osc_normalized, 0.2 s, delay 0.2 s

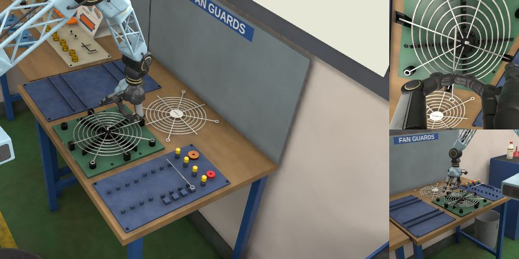R 671 18 80, -7 10 -99, -16 98 11, 0, tips 0 -11 157, 30 116 164, 0 6 160, -30 116 164. Camera -142 -1101 1164, 57 53 -63, 74 -67 11

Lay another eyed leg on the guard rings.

[0.013, 0.164, -0.067, -0.012, 0.008, 0.241, 1.00, 0.000, 0.000, 0.000, 0.000, 0.000, 0.000, 0.000, 0.000, 0.000, 0.000, 0.007, -0.004]
